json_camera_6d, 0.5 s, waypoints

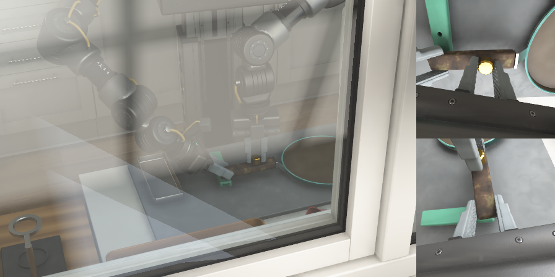R 40 75 1660, 76 40 52, 30 49 -82, 29. L 115 43 1667, 5 85 53, 100 -6 1, 24. Camera 1003, -4 -85 -53
{"right": {"position": [0.040, 0.075, 1.660], "rotation": [0.584, -0.771, -0.253, 0.296, 0.493, -0.818], "gripper": 0.029}, "left": {"position": [0.115, 0.043, 1.667], "rotation": [-0.042, -0.526, 0.849, 0.998, -0.062, 0.012], "gripper": 0.024}}

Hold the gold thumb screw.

{"right": {"position": [0.040, 0.076, 1.660], "rotation": [0.587, -0.769, -0.253, 0.294, 0.494, -0.818], "gripper": 0.000}, "left": {"position": [0.114, 0.043, 1.667], "rotation": [-0.141, -0.519, 0.843, 0.989, -0.114, 0.096], "gripper": 0.020}}
